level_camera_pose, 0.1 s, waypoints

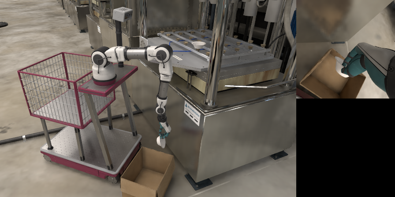R 91 1050 1361, -44 89 12, 85 46 -26, 0, tips 15 40 124, 20 56 125, 4 52 124, -13 54 122. Camera 1537, 0 48 88, 100 0 0
R523763590456589512585546474000t500500500i500500500m500500500r500500500

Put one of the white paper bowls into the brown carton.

R520780590456589512585545474000t498510496i500492497m500499499r501498499
